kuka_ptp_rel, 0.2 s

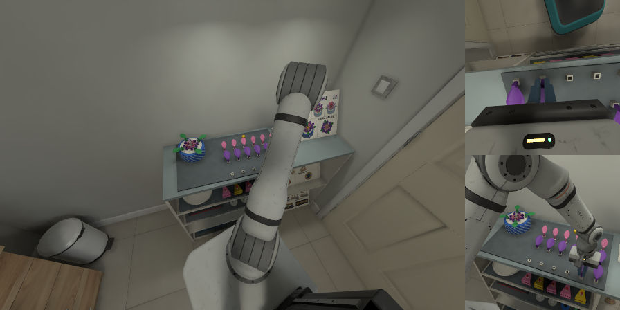R joints 53 36 110 -3 37 -34, 352 -395 56, -5 2 -100, 28 96 1, 7. Torso joints 513. Camera -8 109 724, 58 -35 -73, -51 -86 0

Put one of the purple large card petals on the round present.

PTP_REL {A1 -1.36, A2 -3.76, A3 -0.29, A4 0.32, A5 4.08, A6 0.99}
GRIP(0.0)
